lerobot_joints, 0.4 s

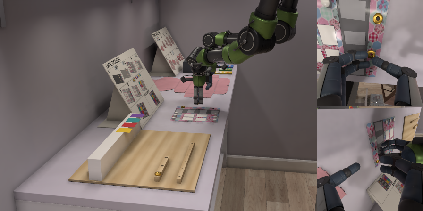R joints 11 5 82 4 -87 -104, 480 -197 80, -3 69 -72, -3 72 69, 40, tips 0 -29 130, 12 28 130, -12 28 131. L joints -32 13 65 35 -53 119, 475 -86 29, 0 0 -100, 21 -98 0, 5, tips 0 12 129, 12 -13 131, -12 -6 130. Torso joints 777. Base. Camera -81 1583 562, 40 -87 -29, -91 -41 -3
{"right_j1.pos": 11.1, "right_j2.pos": 4.8, "right_j3.pos": 82.0, "right_j4.pos": 3.8, "right_j5.pos": -87.4, "right_j6.pos": -103.7, "right_grip.pos": 32, "right_thumb_x.pos": 0.0, "right_thumb_y.pos": -29.5, "right_thumb_z.pos": 129.6, "right_index_x.pos": 11.5, "right_index_y.pos": 27.8, "right_index_z.pos": 130.5, "right_middle_x.pos": -11.5, "right_middle_y.pos": 27.9, "right_middle_z.pos": 130.6, "left_j1.pos": -32.2, "left_j2.pos": 12.8, "left_j3.pos": 65.1, "left_j4.pos": 34.9, "left_j5.pos": -53.2, "left_j6.pos": 119.3, "left_grip.pos": 4, "left_thumb_x.pos": 0.0, "left_thumb_y.pos": 12.4, "left_thumb_z.pos": 129.4, "left_index_x.pos": 11.5, "left_index_y.pos": -12.9, "left_index_z.pos": 130.9, "left_middle_x.pos": -11.5, "left_middle_y.pos": -6.4, "left_middle_z.pos": 129.8, "t1.pos": 776.7, "forward.pos": 0.0, "left.pos": 0.0, "turn_left.pos": 0.0}

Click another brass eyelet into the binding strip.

{"right_j1.pos": 11.1, "right_j2.pos": 4.8, "right_j3.pos": 82.0, "right_j4.pos": 3.8, "right_j5.pos": -87.4, "right_j6.pos": -103.7, "right_grip.pos": 32, "right_thumb_x.pos": 0.0, "right_thumb_y.pos": -30.0, "right_thumb_z.pos": 129.6, "right_index_x.pos": 11.5, "right_index_y.pos": 28.1, "right_index_z.pos": 130.3, "right_middle_x.pos": -11.5, "right_middle_y.pos": 28.3, "right_middle_z.pos": 130.6, "left_j1.pos": -32.6, "left_j2.pos": 13.8, "left_j3.pos": 62.2, "left_j4.pos": 35.4, "left_j5.pos": -51.3, "left_j6.pos": 118.6, "left_grip.pos": 2, "left_thumb_x.pos": 0.0, "left_thumb_y.pos": 10.9, "left_thumb_z.pos": 128.8, "left_index_x.pos": 11.5, "left_index_y.pos": -10.5, "left_index_z.pos": 129.9, "left_middle_x.pos": -11.5, "left_middle_y.pos": -6.7, "left_middle_z.pos": 130.0, "t1.pos": 776.7, "forward.pos": 0.1, "left.pos": 0.0, "turn_left.pos": 0.0}
